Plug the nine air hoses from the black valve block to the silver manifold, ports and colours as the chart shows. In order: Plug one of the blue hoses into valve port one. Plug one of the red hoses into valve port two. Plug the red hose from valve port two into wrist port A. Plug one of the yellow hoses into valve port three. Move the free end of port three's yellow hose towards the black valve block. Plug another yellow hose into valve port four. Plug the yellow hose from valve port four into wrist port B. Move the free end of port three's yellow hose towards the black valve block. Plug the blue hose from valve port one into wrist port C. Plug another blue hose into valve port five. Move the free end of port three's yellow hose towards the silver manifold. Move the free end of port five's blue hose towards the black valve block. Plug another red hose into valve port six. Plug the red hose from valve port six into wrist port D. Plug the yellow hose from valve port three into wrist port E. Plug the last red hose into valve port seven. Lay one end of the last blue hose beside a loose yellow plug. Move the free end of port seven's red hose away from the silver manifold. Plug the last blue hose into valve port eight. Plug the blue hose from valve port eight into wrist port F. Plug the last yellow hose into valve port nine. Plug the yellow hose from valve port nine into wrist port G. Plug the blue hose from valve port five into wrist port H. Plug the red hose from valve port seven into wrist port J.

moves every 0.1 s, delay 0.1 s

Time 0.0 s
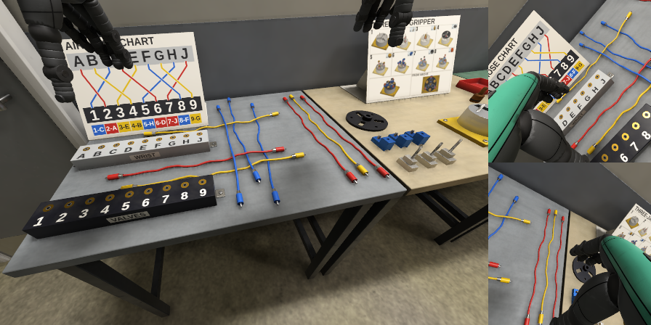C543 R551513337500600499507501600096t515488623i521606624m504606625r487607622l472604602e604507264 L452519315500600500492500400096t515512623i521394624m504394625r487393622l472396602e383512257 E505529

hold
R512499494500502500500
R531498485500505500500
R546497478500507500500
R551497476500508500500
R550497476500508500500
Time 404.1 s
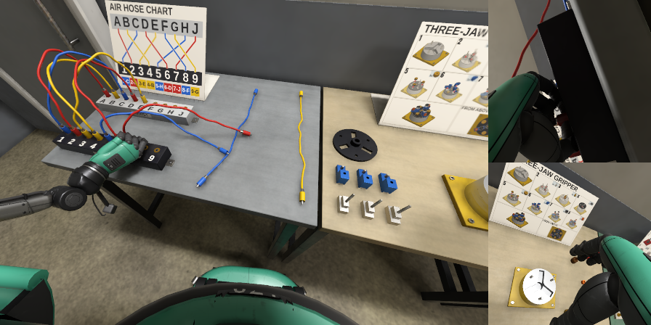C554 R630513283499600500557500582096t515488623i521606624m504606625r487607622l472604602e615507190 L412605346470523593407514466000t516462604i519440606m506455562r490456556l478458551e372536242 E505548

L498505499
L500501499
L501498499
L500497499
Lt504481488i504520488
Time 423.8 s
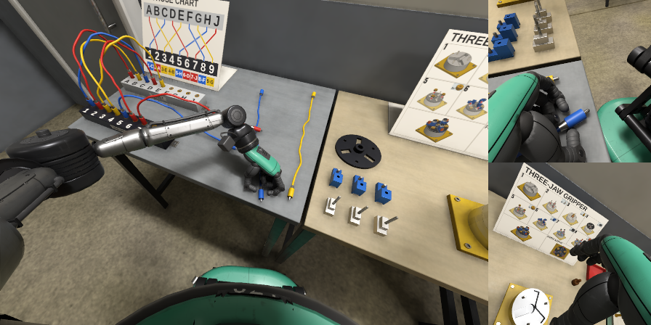C555 R630513283500600500557500582096t515488623i521606624m504606625r487607622l472604602e615507189 L511619307489589456403500524014t517473606i517432608m507456574r490461565l479461559e423563296 E505548

L499490500m500500501r500499501
L499480500r500499501
L499472500
L500462500
L500455500
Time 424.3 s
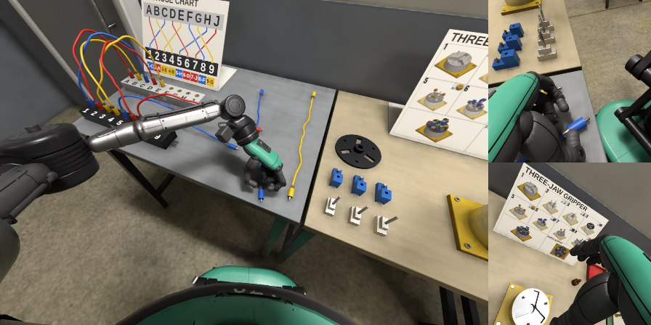C555 R630513283500600500557500582096t515488623i521606624m504606625r487607622l472604602e615507189 L511605307489589456403500524014t517473606i517432608m507456574r490460566l479461559e421559297 E505548

L499457509501493499500e489481504
L497465521503482499500
L496473530504475500500
L496477534504473500500
L496483537505473500500
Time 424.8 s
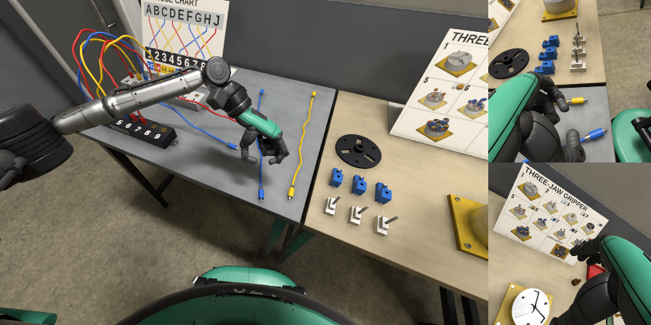C555 R630512283500600500557500582096t515488623i521606624m504606625r487607622l472604602e616507189 L510590320504592460401500490014t517473606i517432608m507456574r490460566l479461559e413551296 E505548

L495488539505473500500
L495493540505473501500e489488497
L495496541505472501500
L496499541505472502500
L496500541504473503500
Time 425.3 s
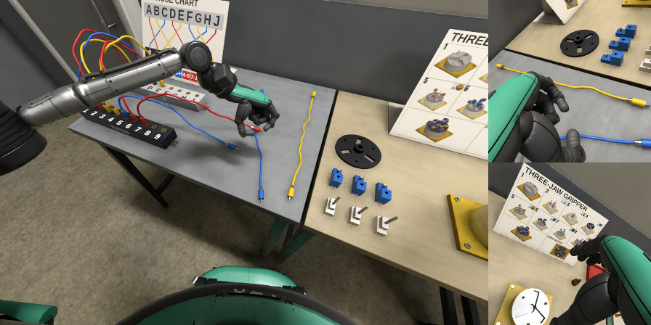C555 R630513283500600500557500582096t515488623i521606624m504606625r487607622l472604602e616507189 L508587338517594472414500449014t517473606i517432608m507456574r490460566l479461559e409546295 E505548

L496504540504473503500
L496509539504473503500
L497518534504472504500
L497527527504473504500
L498534520503477504500e510506504
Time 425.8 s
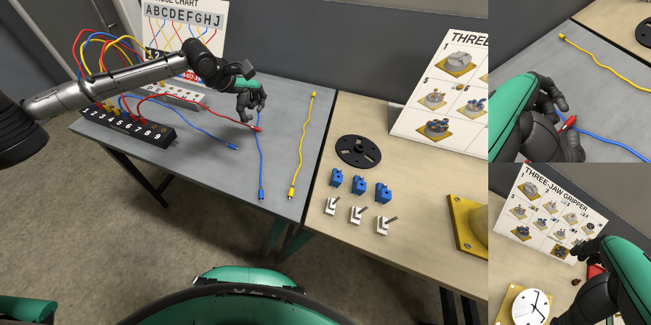C555 R630513283500600500557500582096t515488623i521606624m504606625r487607622l472604602e615507189 L506594357521597486446500416014t517473606i517432608m507456574r490460566l479461559e411545297 E505548

L499537514502484503500
L500527509501492502500
L500515503501497501500
hold
hold
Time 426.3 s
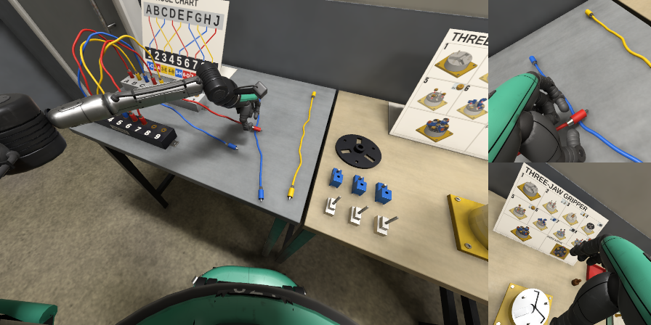C555 R630512283500600500557500582096t515488623i521606624m504606625r487607622l472604602e615507189 L506604361520598491460500409014t517473606i517432608m507456574r490460566l479461559e414548298 E505548

hold
hold
L502505503500493502500
L503510507500486503500
L505513509501482504500
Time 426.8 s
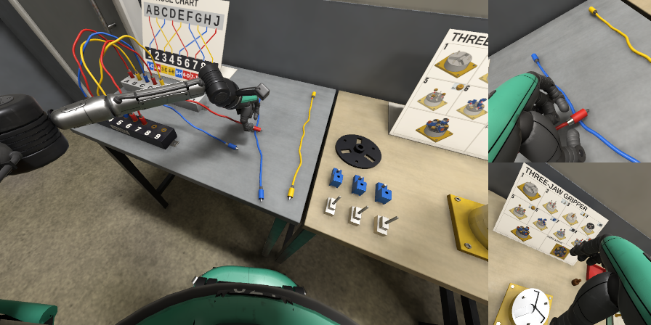C555 R630512283500600500557500582096t515488623i521606624m504606625r487607622l472604602e616507189 L507607363519598493471499404014t517473606i517432608m507456574r490460566l479461559e417549299 E505548

L505513509502482504500
L506514508502484504500
L505517507501486504500
L503519504501491503500
L501518501e509505501
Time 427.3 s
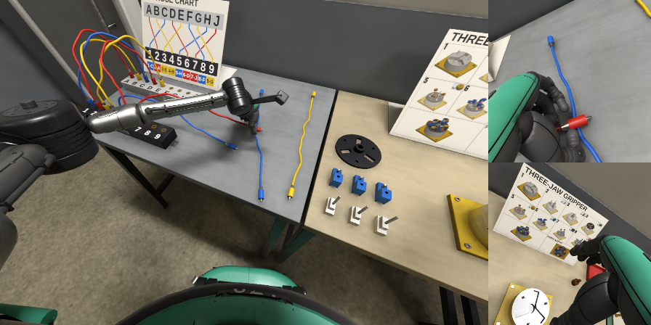C555 R630513283500600500557500582096t515488623i521606624m504606625r487607622l472604602e615507189 L508615367513599499493500400014t517473606i517432608m507456574r490460566l479461559e426553301 E505548

L500511500500499500500
L500503500
hold
hold
hold
Lt500497500i500503500
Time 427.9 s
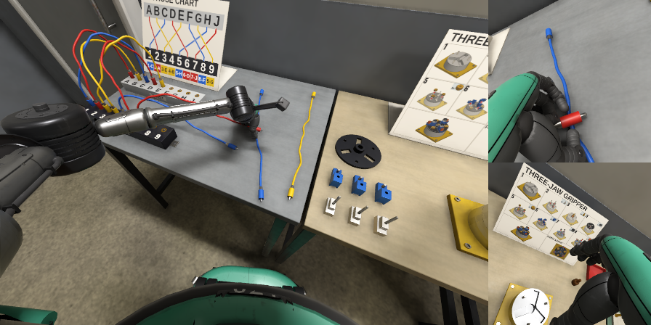C555 R630513283500600500557500582096t515488623i521606624m504606625r487607622l472604602e615507189 L509617367514599499494500400014t517473606i517432608m507456574r490460566l479461559e427554301 E505548

Lt500495500i501505500
Li501506500
Li501506500
Li500506500
Lt500499500i500506500
Lt500498500i500506500
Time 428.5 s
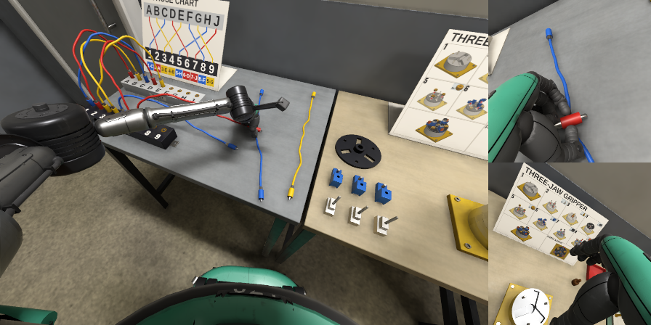C555 R630513283500600500557500582096t515488623i521606624m504606625r487607622l472604602e615507189 L509617367514599499494500400004t517468607i518441609m507456574r490460566l479461559e427554301 E505548

Lt501497498i501504497
Lt502487494i503513492m500500497r500500498l500499498
Lt503478487i505520485r500500497l501500497
L499497498t503477486i505522484m500500497l501499497
L496484491500503497500m500500497r500500497l501499498
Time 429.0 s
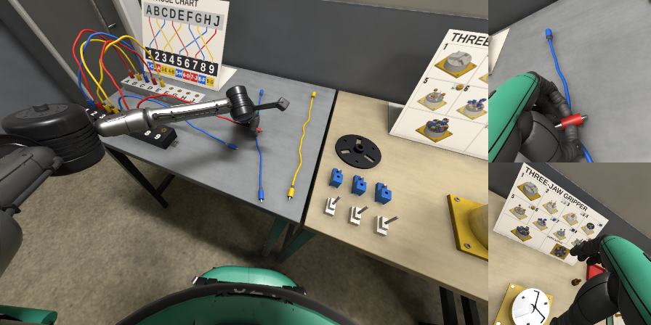C555 R630513283500600500557500582096t515488623i521606624m504606625r487607622l472604602e615507189 L508617366514599499493500400002t518467606i518443608m507456572r490460563l479461557e427554301 E505548

L492471480500506494500t502480488i504519486m500500497r500500497l501500498
L487475466499510491500t501485492i503516490m500500497l500500498
L483488454498513489500t502483490i504517488m500500497r500500497l500500498e451496477
L480499448497515489500t502481488i504519486m500500497l500500498e450497472
L480500448496516489500t502479487i504521485m500500497r500499497l500499498e453495469
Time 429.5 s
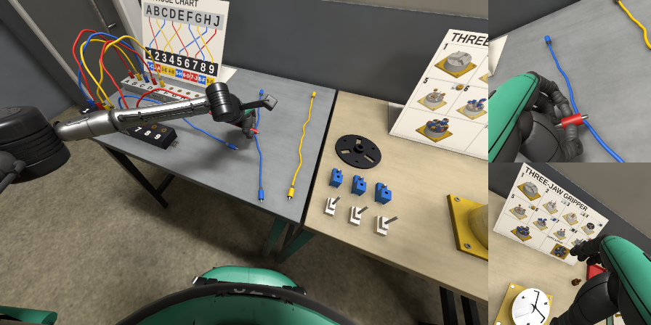C555 R630513283499600500557500582096t515488623i521606624m504606625r487607622l472604602e615507189 L504609352526597495479501402002t518467607i518443609m507456567r491460560l479460554e407551292 E505548

L481502449495517490500t503477485i506523483m500500497l500499498e457494468
L482502451495517490500m500500497e463492469
L485511456496517491500m500499498r499499499l500499499e472494474
L488519465496515493500
L493525479497510496500
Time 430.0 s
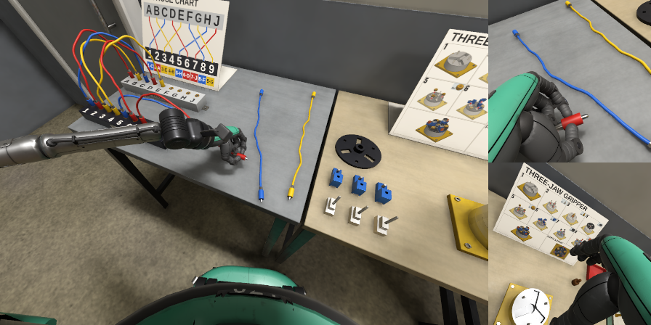C555 R630512283500600500557500582096t515488623i521606624m504606625r487607622l472604602e616507189 L496611327537591481453501412002t518466607i518443609m507455563r490459557l478459551e390549279 E505548

L497524492498505498500r500499499
L500515499t502479486i505521484m500500499
L500506500t501483489i504518487r500499499l500499499
Lt501487493i503514491m500499498r500499498
Lt501486492i503515490m500500499r500499499
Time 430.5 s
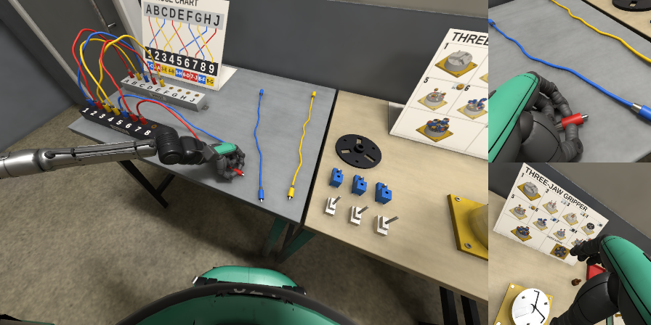C555 R630512283500600500557500582096t515488623i521606624m504606625r487607622l472604602e615507189 L494618324538589476447500415002t518466607i518443609m507455562r490457556l478458551e391550278 E505548

Lt502483490i504517488
Lt501491495i502509494m500500501
Lt499500500i499500500
Lt500501500i500499500
Lt500502500i499499500
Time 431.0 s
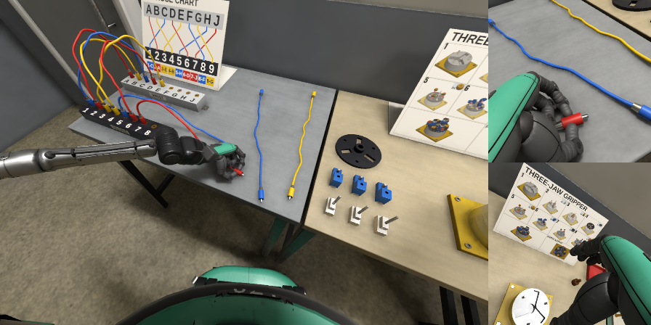C555 R630512283500600500557500582096t515488623i521606624m504606625r487607622l472604602e615507189 L494618324538589476447500415004t518467607i518442609m507454562r490457555l478457550e391550278 E505548

Lt500503500i500498500
Lt500504501i500498500
Lt499509500i499490499m500502504r500501502l500501501
Lt499506500m500501506r500502506l501503503
Lt499502499i499494499r500502505l500502504
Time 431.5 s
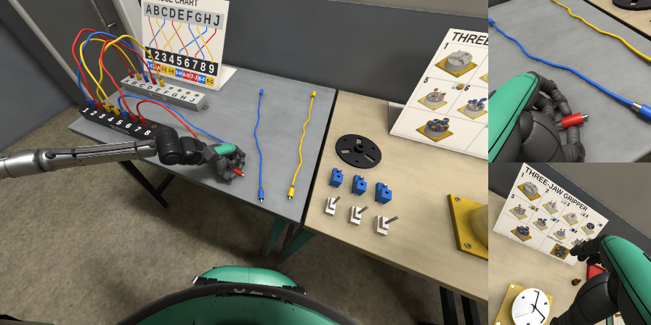C555 R630512283500600500557500582096t515488623i521606624m504606625r487607622l472604602e615507189 L494619324538589476447500415013t518474607i518435609m507456564r490458556l478458551e391550278 E505548

Lt500498500i500499500m500500506r500501507l501502506
Li500501500m499500506
Lm499501505r500501504l500500503
Lr500500502l500500502
Lr500500502l500500502
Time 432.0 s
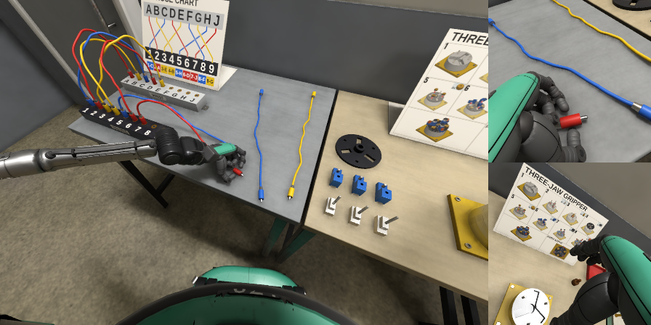C555 R630512283500600500557500582096t515488623i521606624m504606625r487607622l472604602e615507189 L494619324538589476447500415014t518473607i517432608m506457573r490460565l478460558e391550278 E505548

L500497500m500500501
L500491500
L500482500
L500473499
L500464499
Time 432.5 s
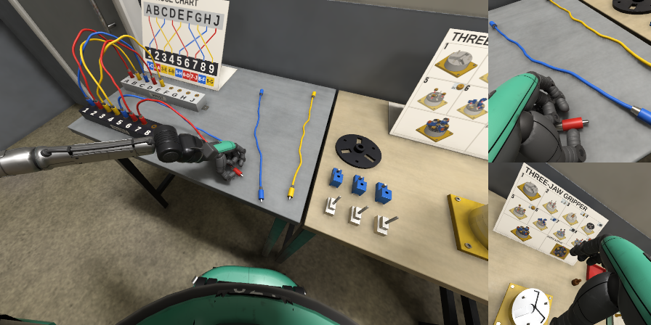C555 R630512283500600500557500582096t515488623i521606624m504606625r487607622l472604602e615507189 L494612324538589476447500415014t518473607i517432608m506457574r490460566l478461559e389548277 E505548

L500456500
L501457498500506500500
L504465494500517500500
L507473490499525500500
L509476487499528500500e510492514
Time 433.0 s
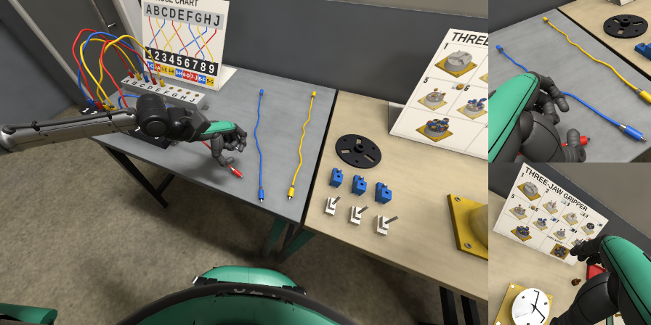C555 R630512283500600500557500582096t515488623i521606624m504606625r487607622l472604602e615507189 L495594321533589470432500426014t518473607i517432608m506457574r490459566l478461559e389542279 E505548

L512480483500528500500
L514486479500528500500
L516496476499529500500
L515506477499529500500
L513517481500528500500
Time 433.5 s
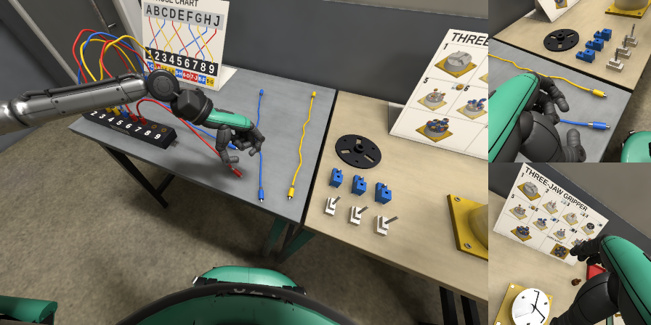C555 R630513283500600500557500582096t515488623i521606624m504606625r487607622l472604602e615507189 L501588312517589458407500463014t518473607i517432608m506457574r490459566l478461559e397543287 E505548

L510527486500528500500
L507534491500524500500e525516514
L504538494500517500500e520515509
L502531497500509500500
L500517498
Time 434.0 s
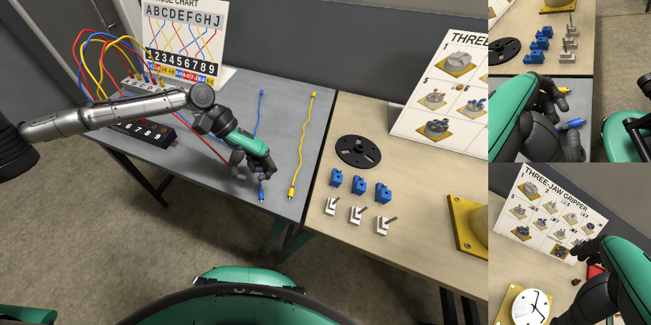C555 R630513283500600500557500582096t515488623i521606624m504606625r487607622l472604602e615507189 L504605306499589454400500502014t518473607i517432608m506457574r490459566l478461559e408551293 E505548

hold
hold
L500499500
hold
Le500511496
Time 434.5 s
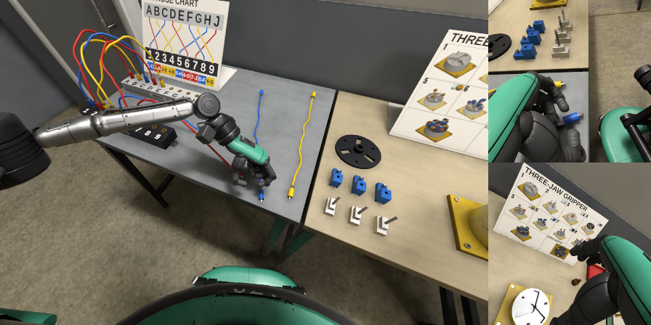C555 R630513283500600500557500582096t515488623i521606624m504606625r487607622l472604602e615507189 L504606306499589454400500502014t518473607i517432608m506457574r490459566l478461559e408552293 E505548

Le502523492
Le504530489
Le506530488
Le508530487
Le510530486
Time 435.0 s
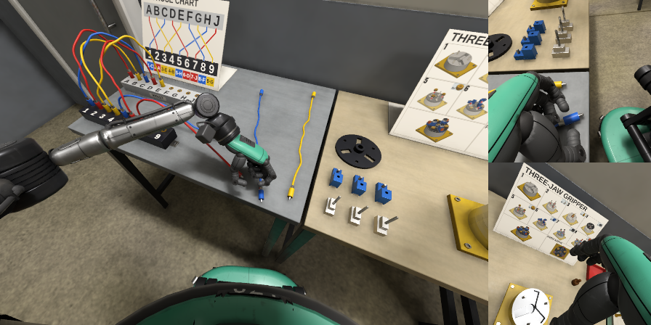C555 R630513283500600500557500582096t515488623i521606624m504606625r487607622l472604602e615507189 L504606306499589454400500502014t518473607i517432608m506457574r490459566l478461559e410565288 E505548

Le512530486
L500500500e514529485
Le513524487
hold
L500500500
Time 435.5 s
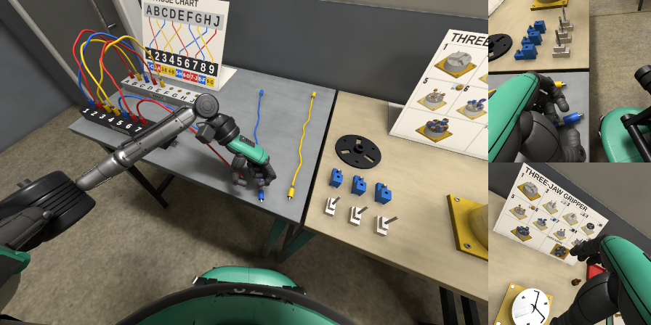C555 R630513283500600500557500582096t515488623i521606624m504606625r487607622l472604602e615507189 L504606306499589454400500502014t518473607i517432608m506457574r490459566l478461559e416577281 E505548

hold
hold
L502501500
L510511499
L518522498
L518526497
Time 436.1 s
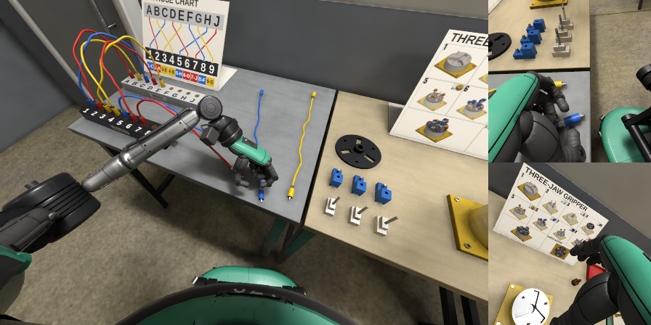C555 R630513283500600500557500582096t515488623i521606624m504606625r487607622l472604602e616507189 L509612305498589454400500503014t518473607i517432608m506457574r490459566l478461559e419579282 E505548

L512524498500499500500
L505519499
L501515499
L500508500
hold
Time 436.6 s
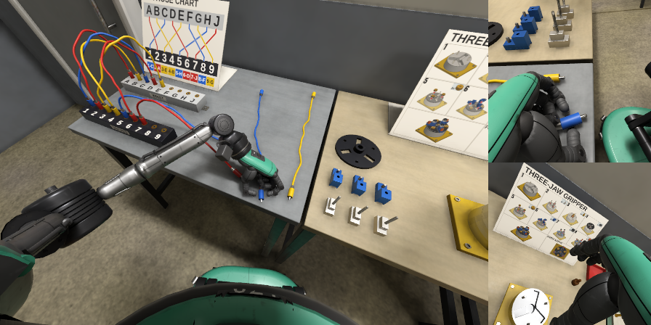C555 R630513283500600500557500582096t515488623i521606624m504606625r487607622l472604602e616507189 L511619305499589454400500502014t518473607i517433608m506457574r490459566l478461559e421581280 E505548

hold
hold
Lt499500499
Lm501500501
Lt500495500i501505500
Lm500500501
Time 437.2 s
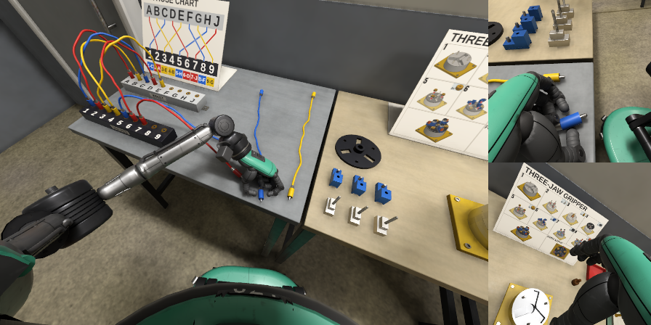C555 R630513283500600500557500582096t515488623i521606624m504606625r487607622l472604602e615507189 L511619305499589454400500502010t517471606i518435608m507457574r490459566l478461559e421581281 E505548

Li500505500
Li500505500
Lt499503500i500505500
Lt500504500i501505500
Li501505500
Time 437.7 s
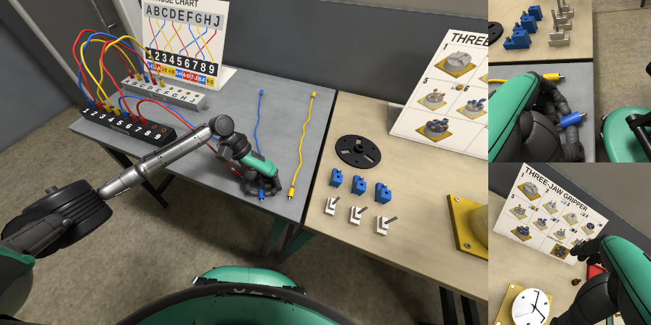C555 R630513283500600500557500582096t515488623i521606624m504606625r487607622l472604602e615507189 L511619305499589454400500502007t517471607i518441608m506457574r490459566l478461559e421581280 E505548

Lt500502500i501506500
Li501505500
Lt500496499i500503498m500500499
Lt501486494i502510492m500500497r500500498l500500498
Lt502478490i503516487r500500497l501500497
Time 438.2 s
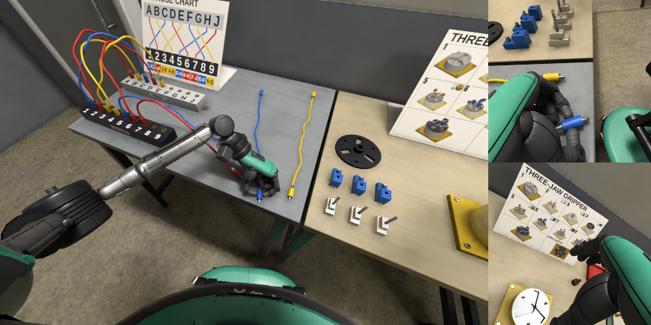C555 R630513283500600500557500582096t515488623i521606624m504606625r487607622l472604602e615507189 L511619305499589454400499502004t518470606i519445608m506457573r490459566l478461559e421581280 E505548

L500488499t501485493i503514490m500500497
L500466499501501499500t501488494i503514491m500500497r500500497l501499498
L499448498502504499500t501489494m500500497r500500497l501499498
L498442496504507500500t500493495i502512492m500500497l500500498
L497443495505509500500t501490494i503514491m500500497r500500497l500500498
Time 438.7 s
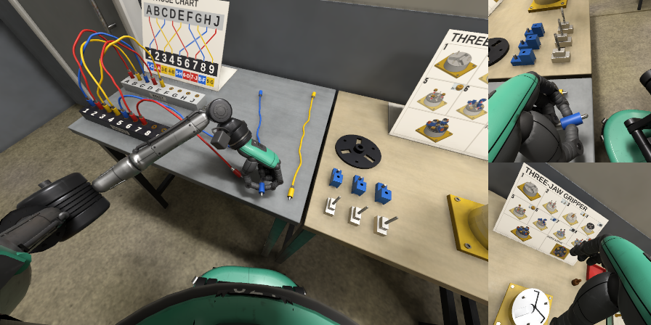C555 R630513283500600500557500582096t515488623i521606624m504606625r487607622l472604602e616507189 L511602304498590457400500506002t518467606i519444608m506457569r490460561l479460555e420577284 E505548

L495443494507511500500t501488492i503517488m500500497l500500498
L491444493508512499500t501486491i503519486m500500497r500500497l500499498
L485446493509513499500t502484490i505520485m500500497l500499498
L476450494509513498500t502482488i505522483r500499498
L468454494510514497500m500499498l500499499
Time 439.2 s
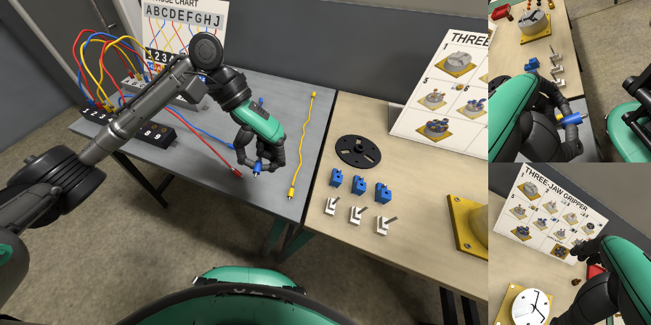C555 R630513283500600500557500582096t515488623i521606624m504606625r487607622l472604602e615507189 L505575302492596472404500527001t518467606i519444608m506456564r491459558l479459552e420567292 E505548

L460462496512514496500r499499499l500499499
L453471499512514495500m500499499r499499499e466480493
L449482505512512494500e455479484
L446492511513508494500e452484473
L446504516513504493500t501483489r500499499e454493463
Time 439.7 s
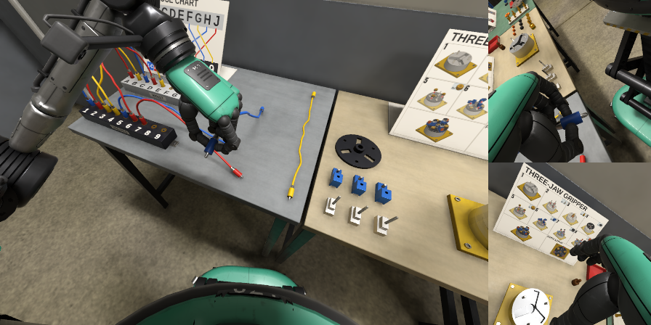C555 R630513283500600500557500582096t515488623i521606624m504606625r487607622l472604602e615507189 L482562303498600495411500546002t519466606i518444608m506455563r490458556l478458551e402558286 E505548

L447513519514501493500
L450519522514499493500
L452521523514498493500
L455521525514496493500
L458521526515494493500e475487454
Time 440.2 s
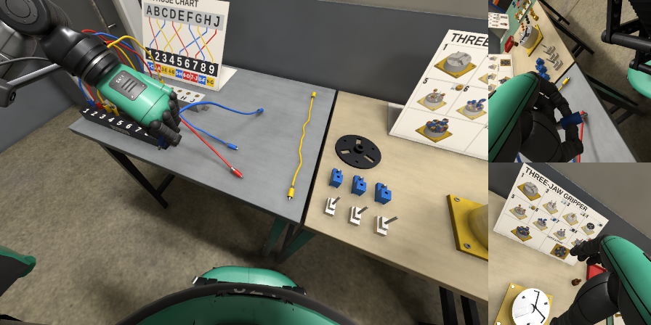C555 R630513283500600500557500582096t515488623i521606624m504606625r487607622l472604602e616507189 L455572317512597522410501543002t519466606i518444608m506455563r490457556l478458551e382555262 E505548

L464519526516492494500
L470517525516491494500
L476514524516489495500
L479513523515488495500
L481512522515487496500
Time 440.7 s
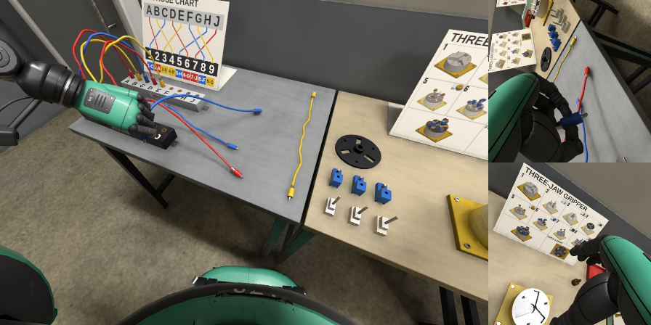C555 R630513283500600500557500582096t515488623i521606624m504606625r487607622l472604602e615507189 L442579330514586550404501527002t519466606i518444608m506455563r490457556l478458551e377554244 E505548

L482512522515487497500
L483511523516487498500
L484510524516487498500
L485509525516488498500
L485507525515488499500
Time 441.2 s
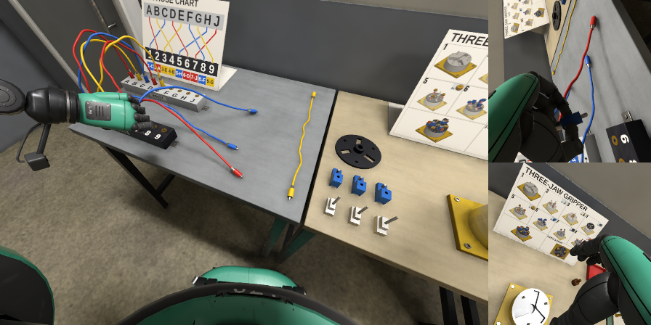C555 R630513283500600500557500582096t515488623i521606624m504606625r487607622l472604602e616507189 L433583342505570571400500507002t518466606i518444608m506455563r490457556l478458551e382567236 E505548

L486505527515487500500
L486502529516487500500
L487505533515488500500
L489514537514489501500
L492523534511492501500
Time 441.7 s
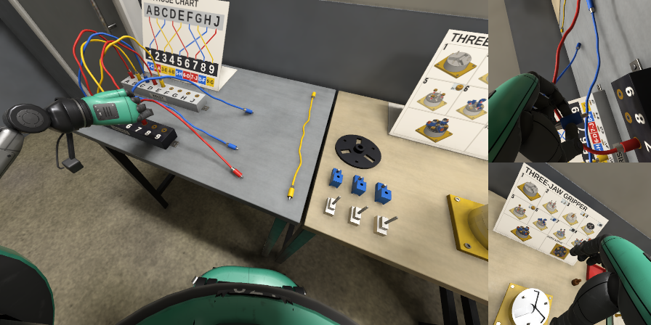C555 R630513283500600500557500582096t515488623i521606624m504606625r487607622l472604602e615507189 L425587360487549586401500485002t518466606i518444608m506455563r490457556l478458551e387575236 E505548

L496528525506496501500
L499523515502498500500
L501512506
Lt502479486i506525483
Lt502482489i505522486r500499499
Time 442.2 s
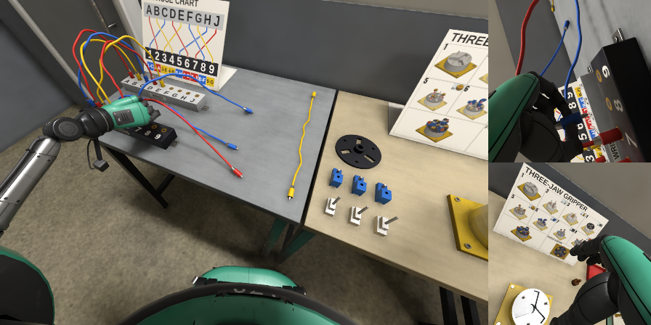C555 R630513283500600500557500582096t515488623i521606624m504606625r487607622l472604602e615507189 L423595365484546588402500482002t518466606i518444608m506455563r490457556l478458551e391579239 E505548

L501500500t501487492i504518489m500499498l500500499
Lt500490495i503515492
Lm500500499
Lm500500501
hold
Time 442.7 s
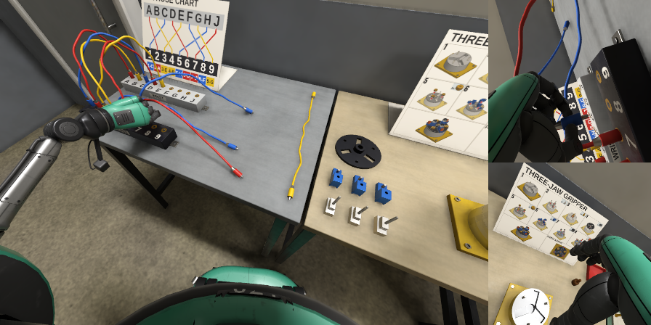C555 R630513283500600500557500582096t515488623i521606624m504606625r487607622l472604602e615507189 L424595365484546587402500482003t518467607i518444610m506455561r490457555l478458550e391579239 E505548

hold
hold
hold
hold
hold
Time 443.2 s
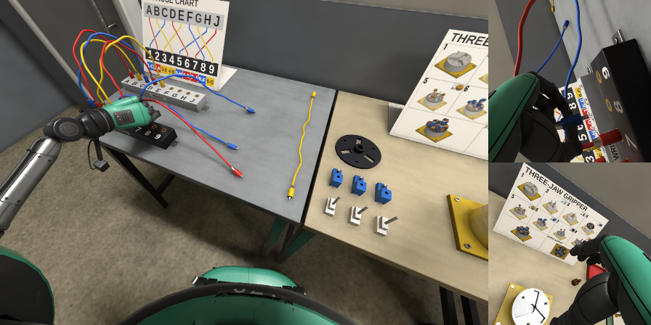C555 R630513283500600500557500582096t515488623i521606624m504606625r487607622l472604602e615507189 L424595365484546587402500482003t517467607i518444610m506454562r490457555l478458550e391579239 E505548

hold
L502507500504500497500
L503514500506500495500
L503518500505500496500t501488493i503517490r500500501l500500501
L502513501503500498500t501489494i503516491
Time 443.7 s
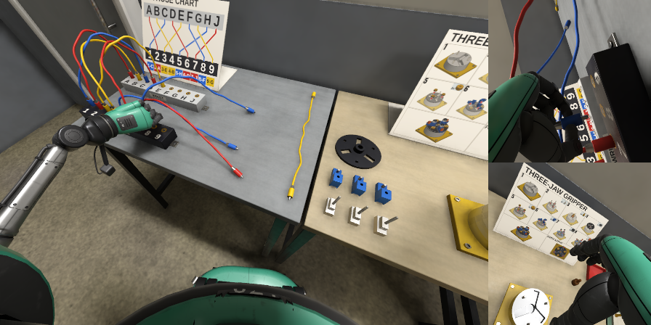C555 R630513283500600500557500582096t515488623i521606624m504606625r487607622l472604602e616507189 L425599365486542590402505482003t517467607i519444610m506454562r490457555l478458550e394582237 E505548

L501508500
Li503516490
hold
hold
hold
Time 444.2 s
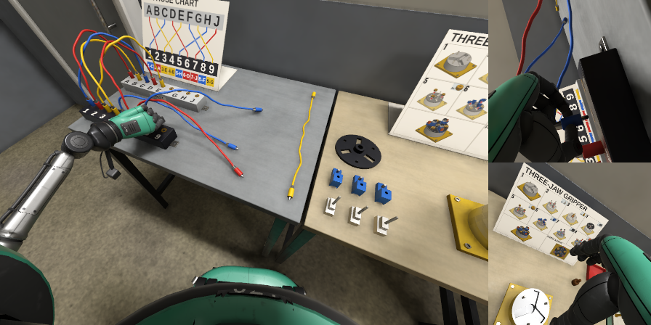C555 R630513283500600500557500582096t515488623i521606624m504606625r487607622l472604602e615507189 L425601365486541590402506482003t517467607i518444610m506454562r490457556l478458551e395583237 E505548

hold
hold
hold
hold
hold
